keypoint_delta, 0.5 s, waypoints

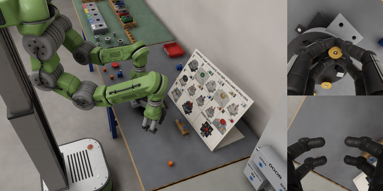R 40 890 718, 0 100 0, 48 0 88, 29, tips 18 -23 130, 18 23 131, -18 23 131, -18 -23 130. L -24 913 960, 0 100 0, -88 0 48, 0, tips 19 5 146, 18 -6 146, -18 -5 146, -18 6 146. Base. Camera 1012, 0 70 72, 100 1 0

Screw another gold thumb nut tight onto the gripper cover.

R499500501499499495503499503t500500500i500500500m500500500r500500500 L500499500518500512483500491t499487494i500520490m500518490r500481490 B500500500
